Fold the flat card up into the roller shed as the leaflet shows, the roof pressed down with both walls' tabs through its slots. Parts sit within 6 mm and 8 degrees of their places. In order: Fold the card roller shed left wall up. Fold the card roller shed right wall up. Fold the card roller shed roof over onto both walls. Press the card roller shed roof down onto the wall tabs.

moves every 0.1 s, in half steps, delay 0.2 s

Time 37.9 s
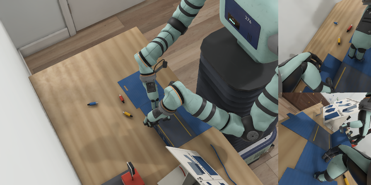C557 R495816443500600500514500401040t513513605i518566605m503566605e524791526 L498802412517599504595483526023t513485590i514437592m505463562e578783394

Rm500501501
Rm500500501 L500500502
Ri500501500
Ri499501500
Rm500500501 L500498500
Rm500499501 L498494500
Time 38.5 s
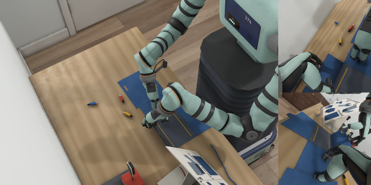C557 R495816443500600499514499401041t513513605i518565605m503567605e524791526 L497802411516599504595483526023t513485590i514437592m505463562e577782393

L498492500
L498490502
L498492502
Rm500499501
hold
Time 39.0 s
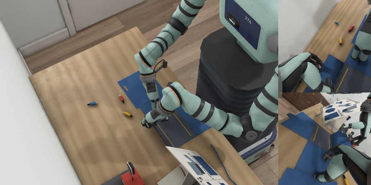C557 R495816443500600499515499401041t513512605i517565605m503567605e524791526 L497801411517599504595483526023t513485590i514437592m505463562e577782393

Rm500498501
Rt499496500
Ri501501500 L504496506
L510494510
Rt499497500 L516494512
L518496514i500500499
